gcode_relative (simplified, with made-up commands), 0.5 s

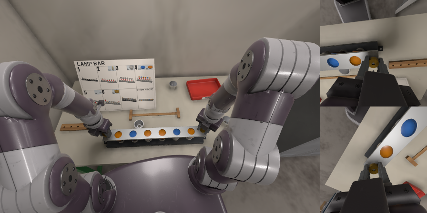R 257 -273 112, 0 0 -100, 75 66 0, 27. L 323 193 109, 0 0 -100, 41 91 0, 27. Base. Camera 11 -13 741, 55 -10 -83, -19 -98 0

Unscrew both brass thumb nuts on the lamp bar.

T1 G91 G1 X-0.4 Y-0.5 Z0.0 A0.2 B0.3 C0.7 S38.0
T2 G91 G1 X0.0 Y0.0 Z0.0 A0.0 B0.0 C1.0 S38.0
